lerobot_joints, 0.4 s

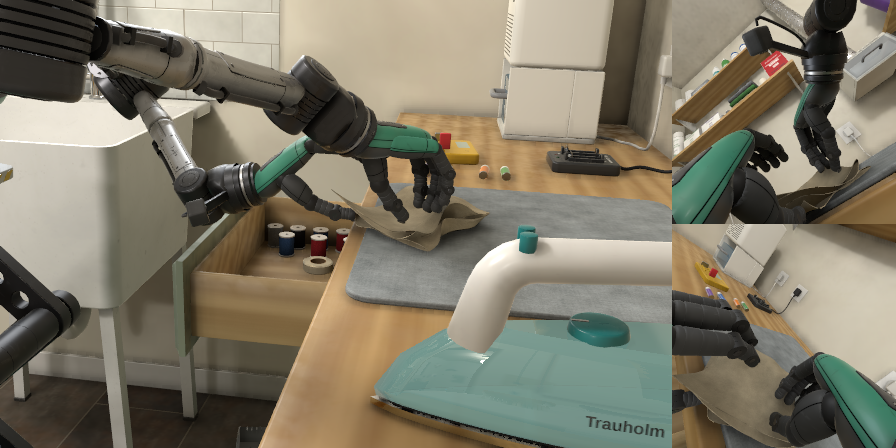R joints 92 15 -102 85 -146 32 -116, 578 150 220, 27 25 -93, 69 62 37, 16, tips 15 31 125, 21 62 126, 4 63 125, -12 63 122, -27 65 109. L joints 18 59 -57 118 -80 -63 120, 508 200 223, 94 -1 -34, -34 0 -94, 57, tips 15 -11 124, 21 -83 126, 4 -83 125, -12 -84 122, -27 -86 109. Torso joints 243. Camera 607 -720 471, -13 94 -31, 99 15 3
{"right_j1.pos": 92.5, "right_j2.pos": 14.7, "right_j3.pos": -102.3, "right_j4.pos": 85.4, "right_j5.pos": -145.6, "right_j6.pos": 32.4, "right_j7.pos": -116.1, "right_grip.pos": 17, "right_thumb_x.pos": 14.9, "right_thumb_y.pos": 31.4, "right_thumb_z.pos": 124.6, "right_index_x.pos": 20.9, "right_index_y.pos": 62.1, "right_index_z.pos": 125.6, "right_middle_x.pos": 4.0, "right_middle_y.pos": 62.6, "right_middle_z.pos": 125.5, "right_ring_x.pos": -12.5, "right_ring_y.pos": 63.0, "right_ring_z.pos": 121.8, "right_little_x.pos": -27.4, "right_little_y.pos": 64.6, "right_little_z.pos": 109.3, "left_j1.pos": 18.4, "left_j2.pos": 58.6, "left_j3.pos": -56.6, "left_j4.pos": 117.6, "left_j5.pos": -79.6, "left_j6.pos": -63.1, "left_j7.pos": 120.1, "left_grip.pos": 60, "left_thumb_x.pos": 15.0, "left_thumb_y.pos": -10.8, "left_thumb_z.pos": 124.2, "left_index_x.pos": 20.8, "left_index_y.pos": -83.2, "left_index_z.pos": 125.6, "left_middle_x.pos": 4.2, "left_middle_y.pos": -82.9, "left_middle_z.pos": 125.4, "left_ring_x.pos": -12.1, "left_ring_y.pos": -84.1, "left_ring_z.pos": 121.6, "left_little_x.pos": -27.2, "left_little_y.pos": -85.9, "left_little_z.pos": 109.3, "t1.pos": 243.1}

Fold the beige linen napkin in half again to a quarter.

{"right_j1.pos": 91.4, "right_j2.pos": 14.4, "right_j3.pos": -102.3, "right_j4.pos": 84.9, "right_j5.pos": -147.0, "right_j6.pos": 32.2, "right_j7.pos": -115.6, "right_grip.pos": 17, "right_thumb_x.pos": 14.9, "right_thumb_y.pos": 31.3, "right_thumb_z.pos": 124.6, "right_index_x.pos": 21.0, "right_index_y.pos": 62.7, "right_index_z.pos": 125.6, "right_middle_x.pos": 3.8, "right_middle_y.pos": 62.8, "right_middle_z.pos": 125.3, "right_ring_x.pos": -12.5, "right_ring_y.pos": 63.0, "right_ring_z.pos": 121.8, "right_little_x.pos": -27.1, "right_little_y.pos": 64.7, "right_little_z.pos": 109.2, "left_j1.pos": 19.2, "left_j2.pos": 57.5, "left_j3.pos": -56.3, "left_j4.pos": 116.5, "left_j5.pos": -79.3, "left_j6.pos": -62.1, "left_j7.pos": 119.9, "left_grip.pos": 60, "left_thumb_x.pos": 15.1, "left_thumb_y.pos": -10.6, "left_thumb_z.pos": 124.3, "left_index_x.pos": 20.7, "left_index_y.pos": -83.0, "left_index_z.pos": 125.6, "left_middle_x.pos": 4.1, "left_middle_y.pos": -83.5, "left_middle_z.pos": 125.3, "left_ring_x.pos": -12.1, "left_ring_y.pos": -84.1, "left_ring_z.pos": 121.6, "left_little_x.pos": -27.2, "left_little_y.pos": -85.9, "left_little_z.pos": 109.3, "t1.pos": 243.1}
